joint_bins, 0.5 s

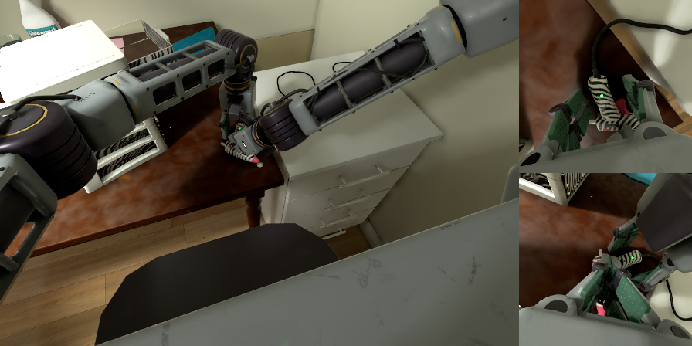R joints -65 138 40 127 30 -39 92, 538 -109 54, 59 28 -76, 44 -90 0, 0. L joints 79 -7 -92 51 -96 87 -149, 598 -130 27, -8 4 -100, -46 -89 0, 66. Torso joints 256. Camera 93 -24 579, 53 -17 -83, -31 -95 0

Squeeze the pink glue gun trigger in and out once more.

173 118 121 149 170 131 106 97 143 127 136 129 136 143 129 151 128
